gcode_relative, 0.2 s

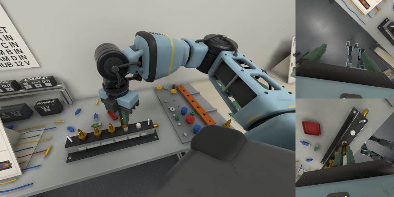R 446 -158 126, 0 0 -100, -92 -38 1, 11. L 399 290 291, 0 0 -100, 0 -100 0, 110. Base. Head -40 40. Camera 190 -55 441, 59 -49 -64, -64 -77 0

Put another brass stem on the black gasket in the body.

T1 G91 G1 X0.1 Y-0.2 Z-2.1 A0.0 B0.0 C0.0 S6.5
